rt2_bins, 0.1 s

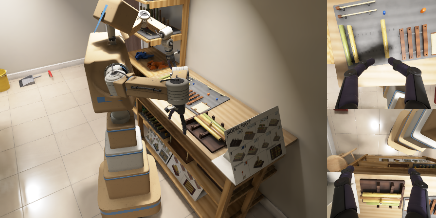R 318 -282 201, -4 -4 -100, -35 94 -2, 126, tips 0 -74 146, 0 74 147. L 442 367 203, 23 10 -97, 35 -93 -1, 31, tips 0 24 146, 0 -24 147. Base. Camera 67 -1183 1010, 15 78 -60, 98 -19 1

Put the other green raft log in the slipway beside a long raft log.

0 127 130 129 127 128 128 0 128 128 128 128 128 128 127 130 128 127 128 128 193 128 128 128 128 128 128 123 144 132
